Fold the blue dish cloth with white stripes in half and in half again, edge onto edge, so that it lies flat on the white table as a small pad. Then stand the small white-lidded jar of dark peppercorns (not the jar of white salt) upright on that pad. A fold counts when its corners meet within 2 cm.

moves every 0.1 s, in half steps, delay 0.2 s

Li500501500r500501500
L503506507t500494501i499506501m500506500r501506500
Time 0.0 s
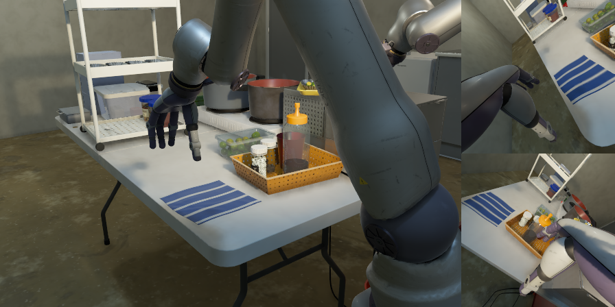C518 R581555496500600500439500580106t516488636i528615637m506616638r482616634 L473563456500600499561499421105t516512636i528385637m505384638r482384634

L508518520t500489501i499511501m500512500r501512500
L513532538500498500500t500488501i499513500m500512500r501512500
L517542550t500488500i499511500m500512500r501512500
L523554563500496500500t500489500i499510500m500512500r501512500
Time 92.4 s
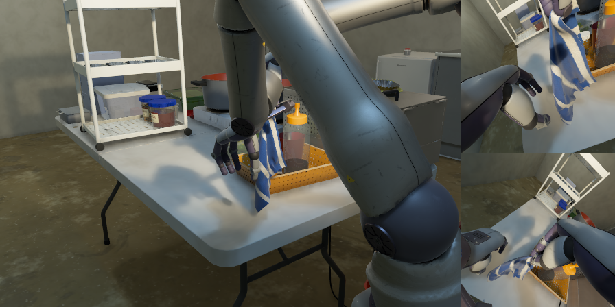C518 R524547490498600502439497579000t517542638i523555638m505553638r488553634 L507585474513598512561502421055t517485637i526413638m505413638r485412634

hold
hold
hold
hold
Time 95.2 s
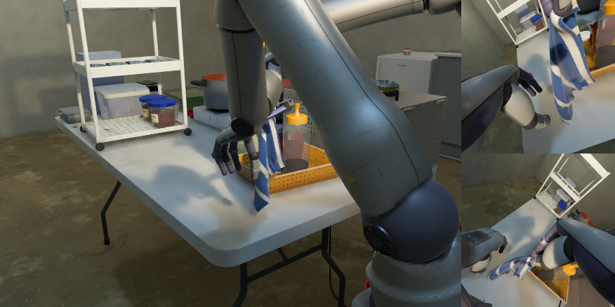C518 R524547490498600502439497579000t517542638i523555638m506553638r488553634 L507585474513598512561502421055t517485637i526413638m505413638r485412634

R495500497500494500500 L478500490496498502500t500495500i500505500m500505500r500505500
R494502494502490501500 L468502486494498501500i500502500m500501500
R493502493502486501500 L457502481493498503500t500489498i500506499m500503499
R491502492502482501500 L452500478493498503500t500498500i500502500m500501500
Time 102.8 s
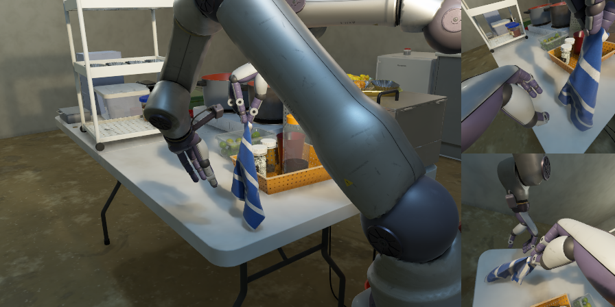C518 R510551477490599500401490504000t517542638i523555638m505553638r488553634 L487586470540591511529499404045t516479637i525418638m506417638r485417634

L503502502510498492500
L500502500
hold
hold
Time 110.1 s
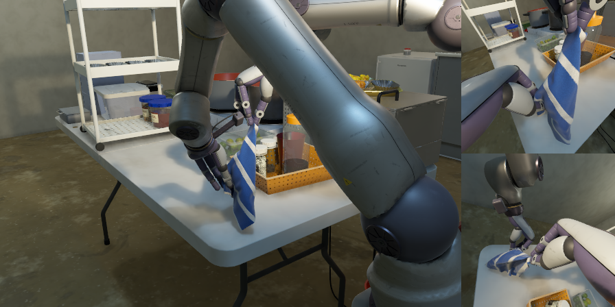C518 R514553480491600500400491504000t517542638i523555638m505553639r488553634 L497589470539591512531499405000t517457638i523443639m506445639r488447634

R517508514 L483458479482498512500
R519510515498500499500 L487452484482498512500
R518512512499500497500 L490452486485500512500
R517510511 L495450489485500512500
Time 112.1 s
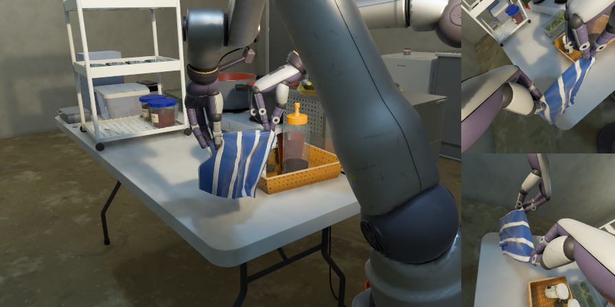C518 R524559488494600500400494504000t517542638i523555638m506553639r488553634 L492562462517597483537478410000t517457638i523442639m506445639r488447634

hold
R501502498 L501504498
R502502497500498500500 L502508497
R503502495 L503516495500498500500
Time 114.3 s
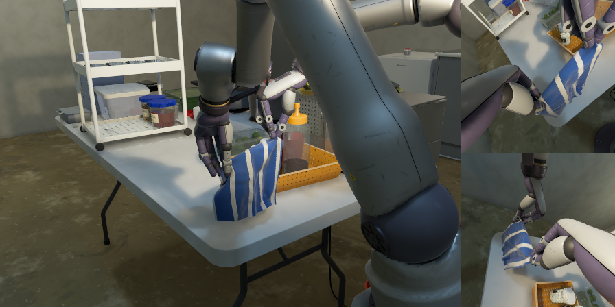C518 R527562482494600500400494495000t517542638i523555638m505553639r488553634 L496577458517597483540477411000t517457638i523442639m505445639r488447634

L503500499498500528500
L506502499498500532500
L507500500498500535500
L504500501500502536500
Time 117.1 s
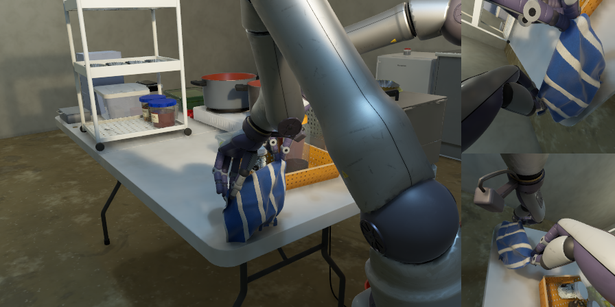C518 R529578485493600501400493497000t517542638i523555638m506553639r488553634 L499592460472592471548488413000t517457638i523442639m506445639r488447634

R474534531504506505500 L479524520511498505500
R474532528506506506500 L481524521509496504500
R474534528507506504500 L481524521509496504500
R473534530505506503500 L482520519511496505500
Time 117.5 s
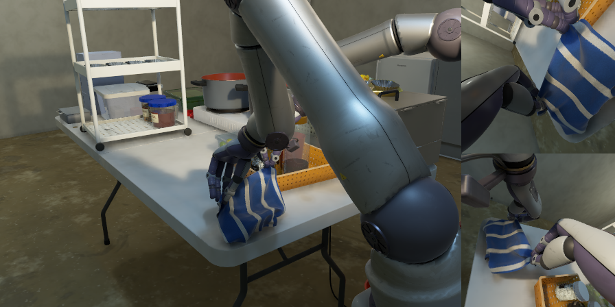C518 R523585492489599504401489501000t517542638i523555638m506553639r488553634 L495597464469592478551497414000t517457638i523442639m505445639r488447634

R474530528504506505500 L483518518509498504500
R475530527504506505500 L483516518508498503500
R476528525505506503500 L484512516508498503500
R476528525505506503500 L486510514508498503500
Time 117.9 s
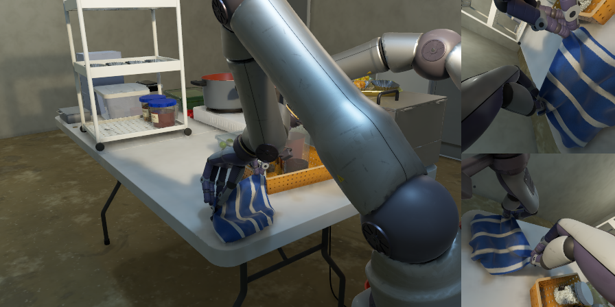C518 R517592498487599508401486505000t517542638i523555638m506553639r488553634 L491601469467593483553504415000t517457638i523442639m506445639r488447634

R476526525505506503500 L486512514506498502500
R476526525505506503500 L484512516506496502500
R474528524505504503500 L484510516508496503500
R474528524505504503500 L486510514508498503500
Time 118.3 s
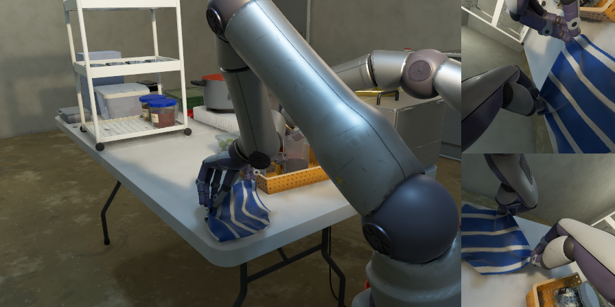C518 R512598504485598512402484509000t517542638i523555638m506553639r488553634 L487604472465593487554509417000t517457638i523442639m506445639r488447634

R475528527505506503500 L486510514508498503500
R478524526504506505500 L488510514506498502500
R486516514 L492506509
hold
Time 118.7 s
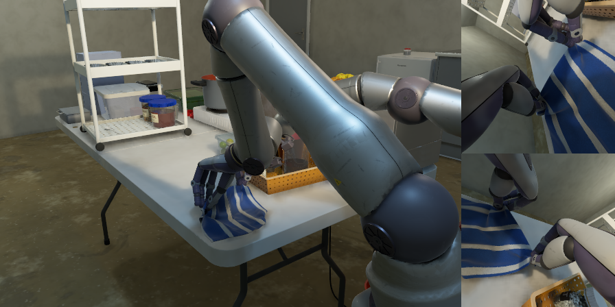C518 R506604509483597515402481512000t517542638i523555638m506553639r488553634 L484606476464593492556515418000t517457638i523442639m506445639r488447634

R499500502
hold
hold
hold
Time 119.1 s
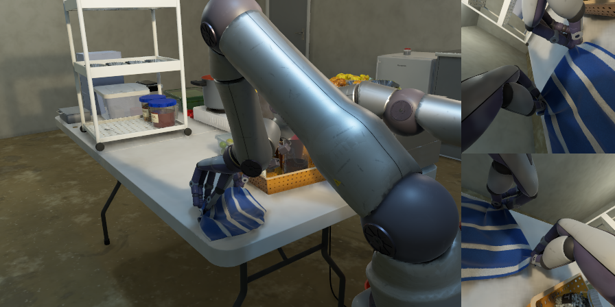C518 R505605510482597516403480513000t517542638i523555638m505553639r488553634 L483607477464593492556515419000t517457638i523442639m506445639r488447634

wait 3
R510480485499498497500 L504492493498500499500
R519460472498494496500 L509484487497502498500
R522452467495494497500 L513480485495504497500
R523458465493494496500 L512482486492502497500
R523454465493492496500 L512480486494502498500
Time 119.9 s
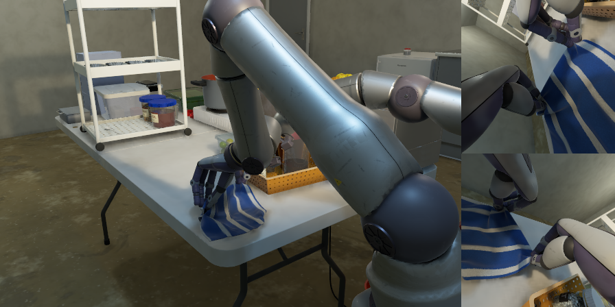C518 R507601508483597515402481511000t517542638i523555638m505553639r488553634 L484605475464593492556514418000t517457638i523442639m506445639r488447634

R523454465494492494500 L512482486494502498500
R522456464494494494500 L512480486492502497500
R520458467495494497500 L512482486493502496500
R520462467495494497500 L510486485495502497500
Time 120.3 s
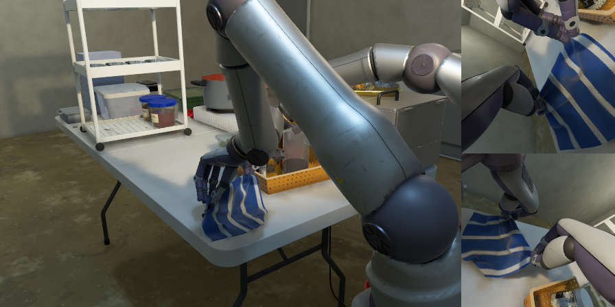C518 R512591500486598510401485506000t517542638i523555638m506553639r488553634 L487601472466593488554509417000t517457638i523442639m506445639r488447634

R518466466496494495500 L511488488494502498500
R517468468496494495500 L511488488494502498500
R516468470495496497500 L511490488494502498500
R515470467495496497500 L511490488494502498500
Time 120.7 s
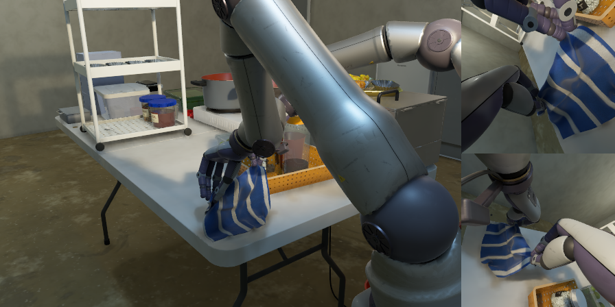C518 R517583492488599507401488503000t517542638i523555638m506553639r488553634 L490597469468593484553504415000t517457638i523442639m506445639r488447634

R515470467496494495500 L511490488495504497500
R515468467496494495500 L511490488493504496500
R515470467495496497500 L511490488492502497500
R515470467495496497500 L511490488494502498500
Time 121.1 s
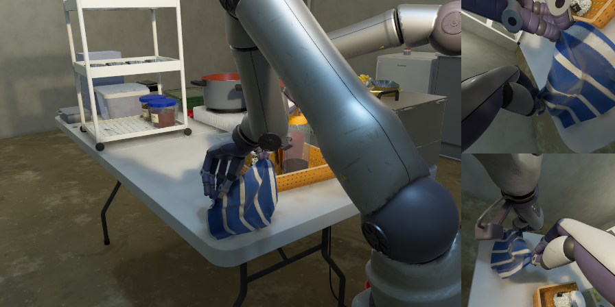C518 R520576485491599504400491499000t517542638i523555638m506553639r488553634 L492595466469593481551499414000t517457638i523442639m506445639r488447634

R513472470496494495500 L511492488495502497500
R508482481 L507494493497502498500
R503494495
hold
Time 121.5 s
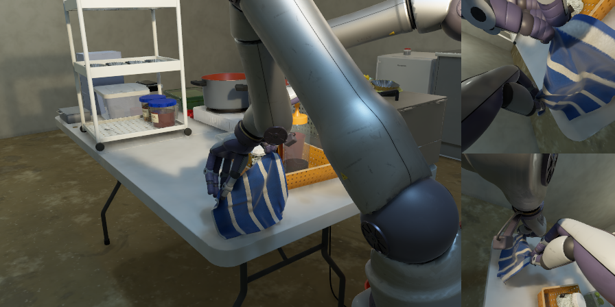C518 R523569477493600500400493496000t517542638i523555638m505553639r488553634 L494593463471593477550494413000t517457638i523442639m506445639r488447634

hold
hold
hold
hold
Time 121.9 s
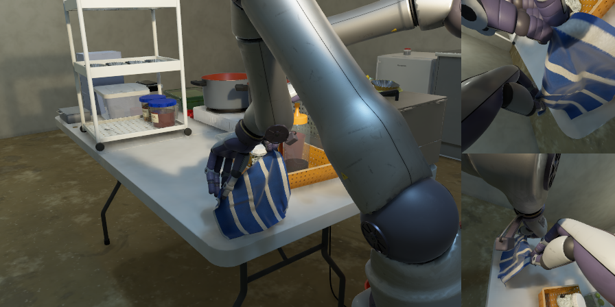C518 R524569477494600500400494495000t517542638i523555638m505553639r488553634 L495593463471593477549494413000t517457638i523442639m505445639r488447634

hold
hold
hold
hold
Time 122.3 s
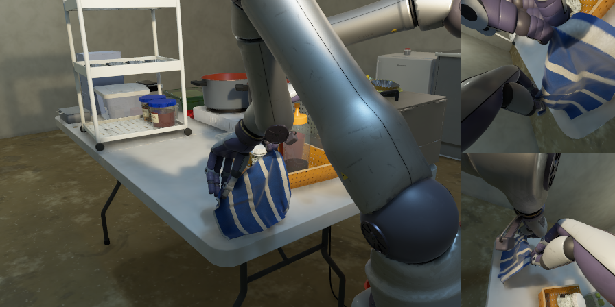C518 R524569477494600500400494495000t517542638i523555638m506553639r488553634 L495593463471593476549494413000t517457638i523442639m506445639r488447634

hold
hold
hold
hold
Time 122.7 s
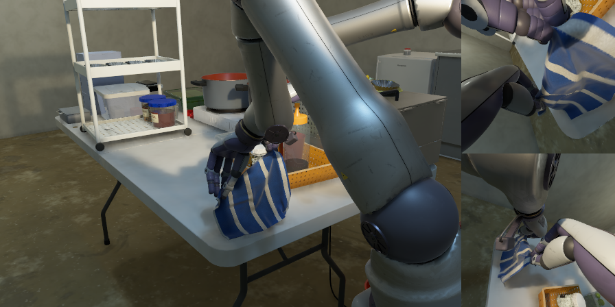C518 R524569477494600500400494495000t517542638i523555638m505553639r488553634 L495593463471593477549494413000t517457638i523442639m505445639r488447634

hold
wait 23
R499510504 L499502502
R499520509 L499506502
R498524511 L498506503
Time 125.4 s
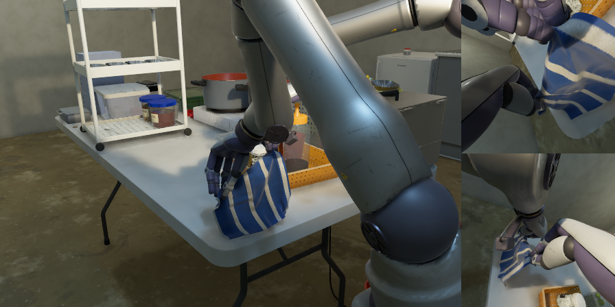C518 R524569477494600500400494495000t517542638i523555638m505553639r488553634 L495593463471593477549494413000t517457638i523442639m505445639r488447634

R496520509 L498506503
R496520509 L498506503
R497520512 L497506505
R493516517501502503500 L493506507502498501500
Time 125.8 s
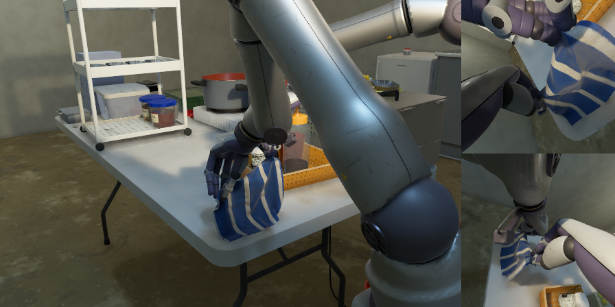C518 R523574479494600500400494495000t517542638i523555638m506553639r488553634 L494594464471593476549494413000t517457638i523442639m505445639r488447634

R488510521 L492506509505498503500
R486508522503502502500 L491504511506500502500
R484506523503504502500 L489504512504498501500
R484506523503504502500 L488504514506498502500
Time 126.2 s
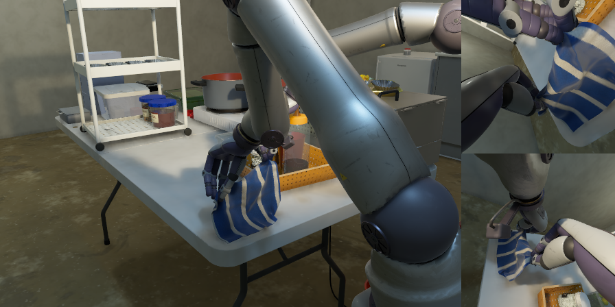C518 R521577483493600500400493496000t517542638i523555638m506553639r488553634 L493595465470593478550496414000t517457638i523442639m506445639r488447634

R486506524503502502500 L488504514506498502500
R484506523503502502500 L488504514505498503500
R485506526502504504500 L488504514505498503500
R484506523502504504500 L488504511506498502500
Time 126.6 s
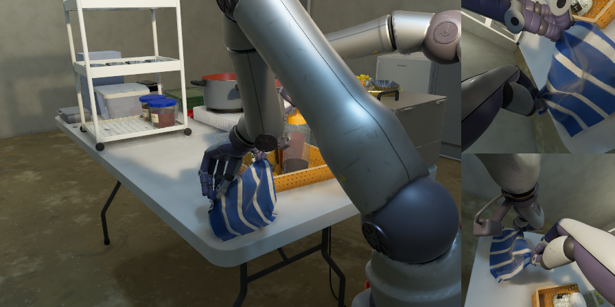C518 R518578488491600503400491498000t517542638i523555638m506553639r488553634 L490596468469593482551500414000t517457638i523443639m506445639r488447634

R486504522503502502500 L489504512
R490504515503502502500 L493504507502500501500
L499502502502500501500
L500500500
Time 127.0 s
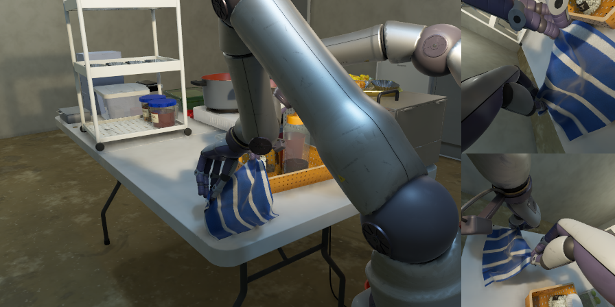C518 R515579493489599505401489500000t517542638i523555638m505553639r488553634 L488597471468593484552503415000t517457638i523443639m505445639r488447634

hold
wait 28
R499502502
R492516512503504502500 L496506507503498499500
R484530523506506506500 L489512512506498499500
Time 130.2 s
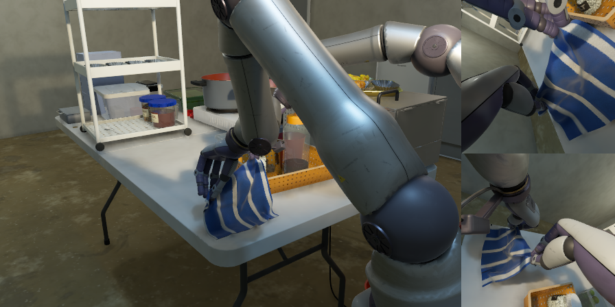C518 R515579494489599506401489501000t517542638i523555638m506553639r488553634 L488597471468593485552504415000t517457638i523443639m506445639r488447634

R480536530507508507500 L487514515506498499500
R480536530507510507500 L487514515506498499500
R481538528507510507500 L487514515508496498500
R481536528510508507500 L488514514508496498500
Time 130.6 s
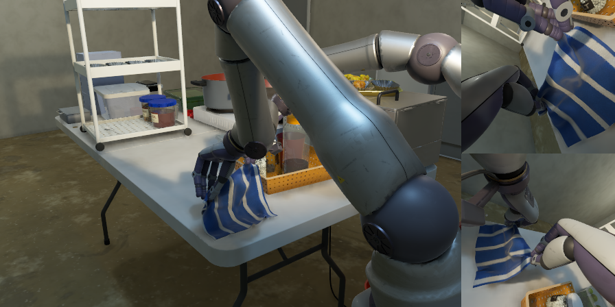C518 R512584498486598510401485504000t517542638i523555638m506553639r488553634 L486599474468594487553506416000t517457638i523443639m505445639r488447634

R482534527510506507500 L488512514506498499500
R482534524506506506500 L489510512506498499500
R483532522506506506500 L489510512506498499500
R483532522506506506500 L489510512504496498500
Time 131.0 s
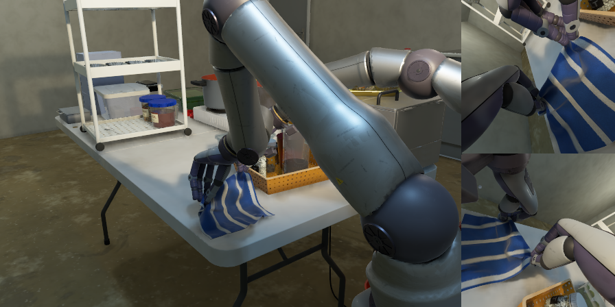C518 R507592505482597516402480509000t517542638i523555638m505553639r488553634 L483602477470595491556510417000t517457638i523443639m506445639r488447634

R486532522506506506500 L491510511505498496500
R486532522506506506500 L489510512505498496500
R484532520507506504500 L489508512504496498500
R485530519505506503500 L493508510506498499500
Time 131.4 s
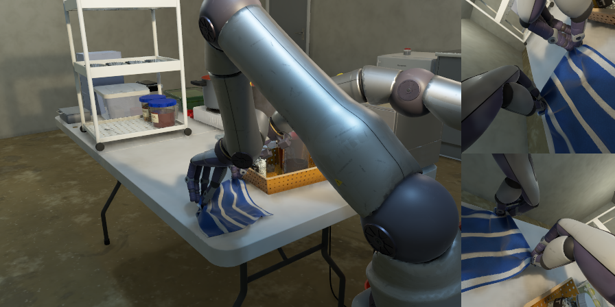C518 R504599510478595521404475513000t517542638i523555638m506553639r488553634 L481605480472596494557512419000t517457638i523443639m506445639r488447634

R489518512 L494504506
R497506505
R500500500502500501500 L500500500
R500500500
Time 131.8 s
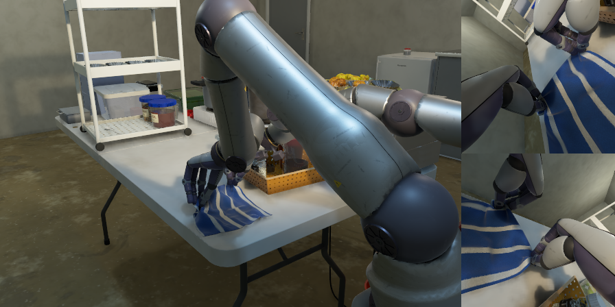C518 R501605514477594524405473516000t517542638i523555638m505553639r488553634 L479606482473596496559514420000t517457638i523443639m505445639r488447634

hold
hold
hold
hold
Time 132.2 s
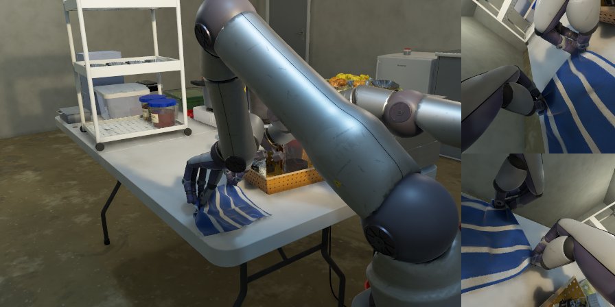C518 R500605514476594525405472515000t517542638i523555638m506553639r488553634 L479606482473596497559514420000t517457638i523443639m506445639r488447634

R500498500 L503490495506498506500
R499494497 L507480493513496513500
R499492497 L508476491516496516500
R501494498 L507478490516496516500
R501494498 L507482490516496516500
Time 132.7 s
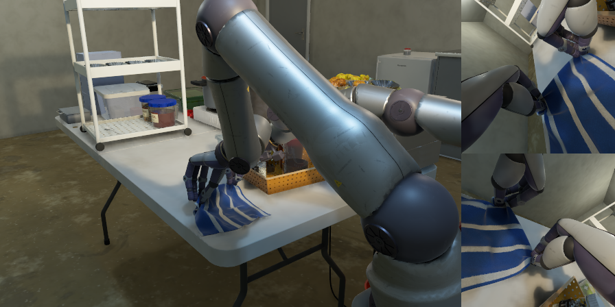C518 R500604513476594525405472515000t517542638i523555638m505553639r488553634 L480603481467594502559522422000t517457638i523443639m505445639r488447634

R501496498 L508490491516496516500
R502506497 L508502491514496514500
R502512497499500497500 L508514491514498512500
R502514497 L508524491514500512500
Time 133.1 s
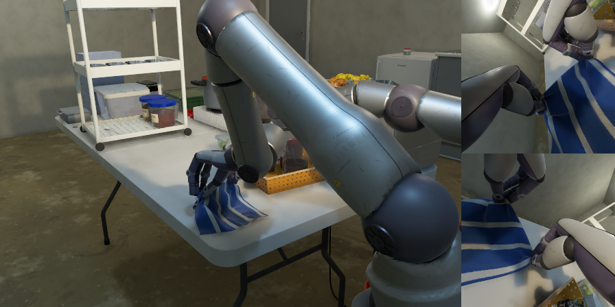C518 R501603513476594525405472515000t517542638i523555638m505553639r488553634 L481600480456589512558539428000t517457638i523443639m506445639r488447634

R503514495 L509526489512500511500
R506512494499500497500 L513520487507500507500
R507510493498498499500 L514514486
R508508491498496499500 L514512486
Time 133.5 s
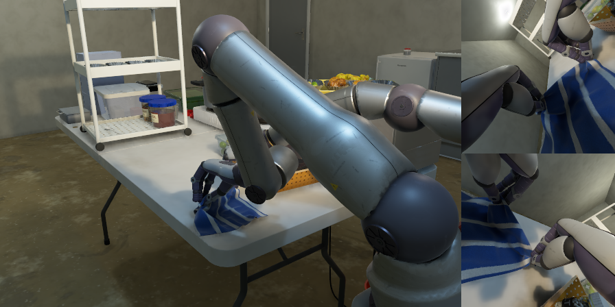C518 R501607512478594525405473515000t517542638i523555638m505553639r488553634 L483604478449583520554550432000t517457638i523443639m505445639r488447634

R508508491498496499500 L516512484
R509508489497496498500 L516510484
R508508491 L514510486498500499500
R507508493499496497500 L512512489496500495500
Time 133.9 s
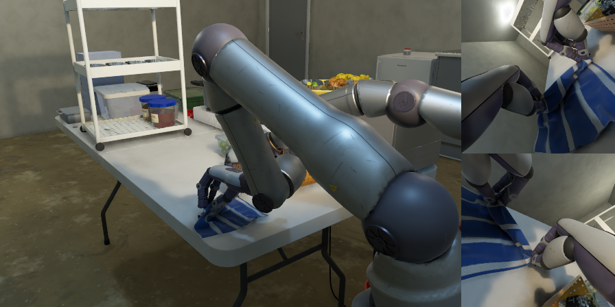C518 R503608510478595523404475513000t517542638i523555638m506553639r488553634 L487606474448583521554550432000t517457638i523443639m505445639r488447634

R506508494499496497500 L508514491491500492500
R505508496498496499500 L504516493487500491500
R502510497497498498500 L503516495487500491500
R502510497497498498500 L505514496488500489500
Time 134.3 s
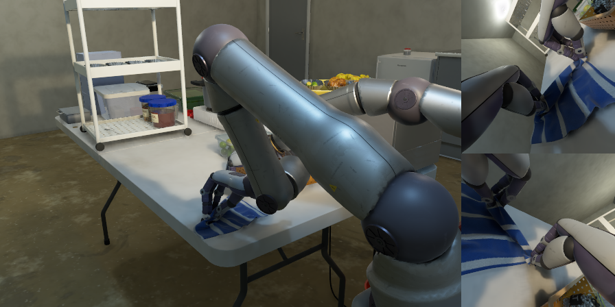C518 R505610508479595521403476511000t517542638i523555638m506553639r488553634 L489610472452586517556545430000t517457638i523443639m506445639r488447634

R503508495498496499500 L503514495489500491500
L502508497493500496500
hold
hold
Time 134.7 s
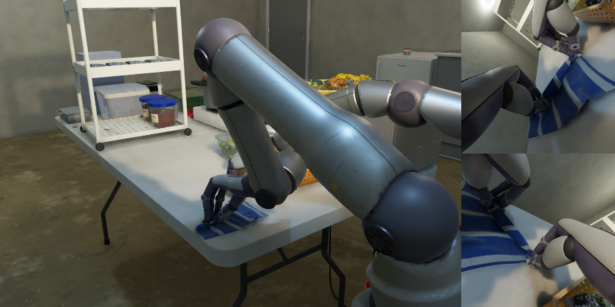C518 R505612507480596519403477509000t517542638i523555638m506553639r488553634 L490613471457590509558535427000t517457638i523443639m506445639r488447634

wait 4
L499500502492502490500
L496500502485502483500
L496498502485504480500
L495498504485504480500
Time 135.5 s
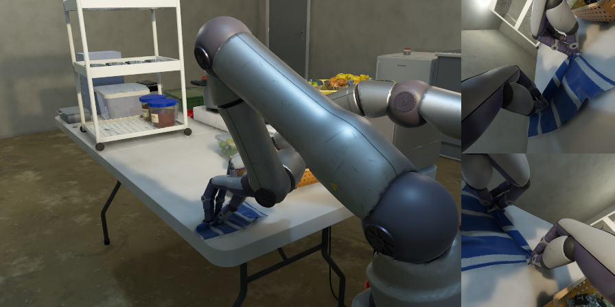C518 R505612507480596519403478509000t517542638i523555638m506553639r488553634 L490613471460591507559531426000t517457638i523443639m505445639r488447634

L496498502485504480500
L498498503485504480500
L495498504485502480500
L495498504483502479500
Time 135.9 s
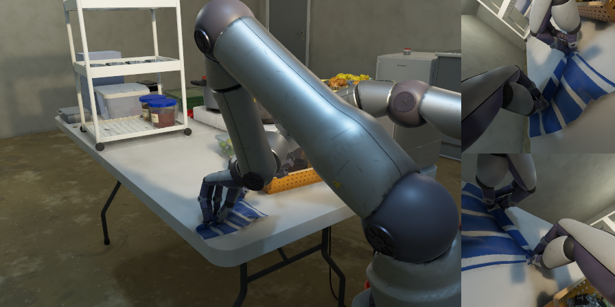C518 R505612507480596519403477509000t517542638i523555638m505553639r488553634 L490613471474597496560513421000t517457638i523442639m505445639r488447634

L496498502483504479500
L498500503485504480500
L497500505483504482500
L497498505485504483500
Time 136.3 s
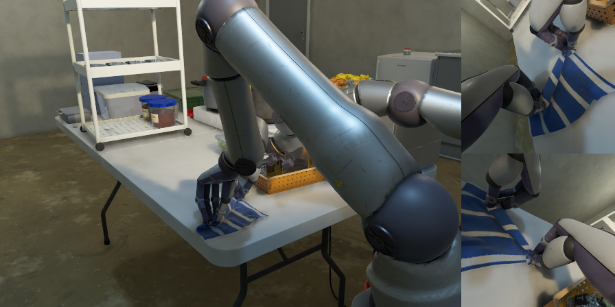C518 R505612507480596519403477509000t517542638i523555638m505553639r488553634 L490613471489598484559493420000t517457638i523442639m506445639r488447634

L498500503491502489500
hold
L500500500500500500500
hold
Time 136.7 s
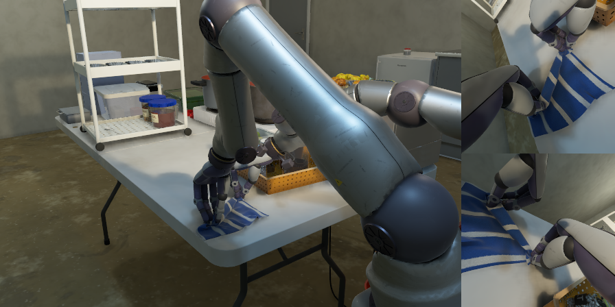C518 R505612507480596519403478509000t517542638i523555638m505553639r488553634 L490613472501597474555478420000t517457638i523442639m505445639r488447634

hold
R500492507502502501500 L496486507505500503500
R498484513502504501500 L493474514510500507500
R497480515501506503500 L491468518510500507500
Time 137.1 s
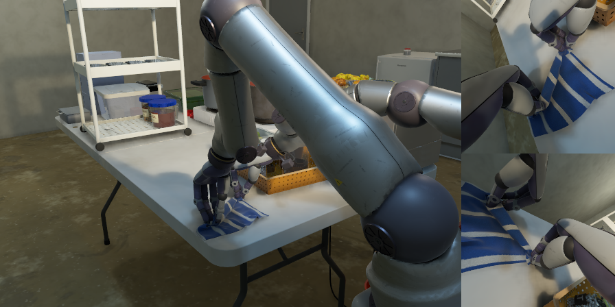C518 R505612507480596519403478509000t517542638i523555638m505553639r488553634 L490613472501597474555478420000t517457638i523442639m505445639r488447634

R497480515502506504500 L491470518510500507500
R499480516 L492472519510500507500
R497486515503504502500 L492476519510500507500
R497494515503504502500 L488486521508500506500
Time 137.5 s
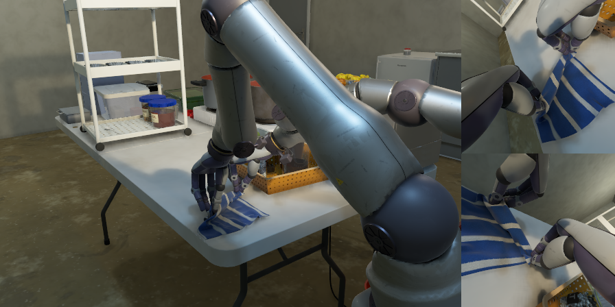C518 R505608510478595521404475512000t517542638i523555638m506553639r488553634 L487607475496598481556487418000t517457638i523442639m505445639r488447634

R497500512503504502500 L486498522505500503500
R497504512 L487508523503500502500
R495506511501502503500 L487510523503500502500
R495508511 L487512520503500502500
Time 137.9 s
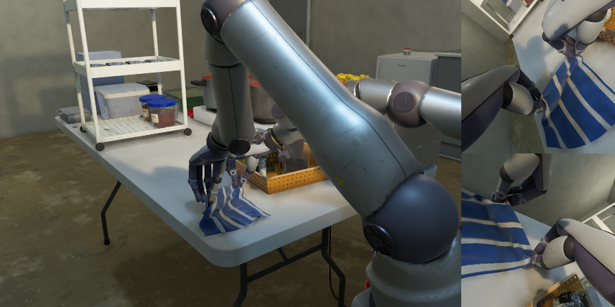C518 R504606513478595524405474515000t517542638i523555638m506553639r488553634 L485604480492599487557493418000t517457638i523442639m505445639r488447634

R497510508502502501500 L489514517505500503500
R498512506 L493520510
R498516503502500501500 L498524506
R500520500 L502526501
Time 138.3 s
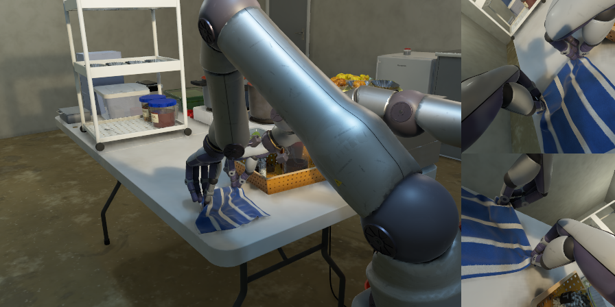C518 R503608515477594524405472516000t517542638i523555638m506553639r488553634 L482606485490599489557497418000t517457638i523442639m505445639r488447634

R500516500 L501526498
R500510500 L501518498
hold
hold
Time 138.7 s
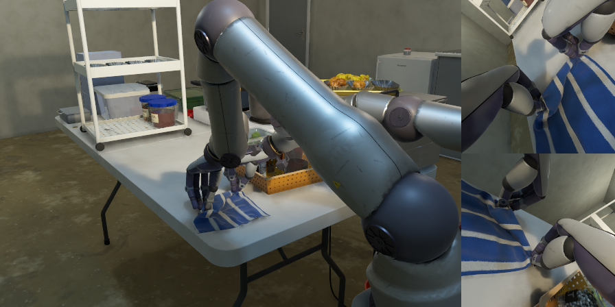C518 R503611516476594525405472515000t517542638i523555638m506553639r488553634 L482612485490599490557497418000t517457638i523442639m506445639r488447634

hold
R499496494 L492488504
R497492491 L485476512498502499500
R493490488 L481472514498504499500
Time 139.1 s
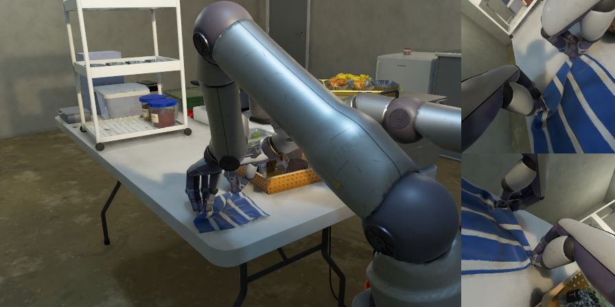C518 R503612516476594525405472516000t517542638i523555638m506553639r488553634 L482613485490599490557497418000t517457638i523442639m506445639r488447634

R493490488 L481474514498504499500
R493490488 L481474514
R495490489 L479474517500502500500
R494490487 L478474519498504499500
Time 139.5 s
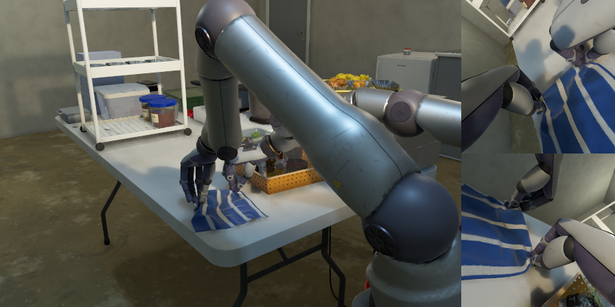C518 R502610513476594525405472515000t517542638i523555638m506553639r488553634 L478607488491599489555496416000t517457638i523442639m506445639r488447634

R496488488 L476476518498504499500
R494490487 L472478520498504499500
R494488487 L469480520497502501500
R494488487 L471480522497502501500
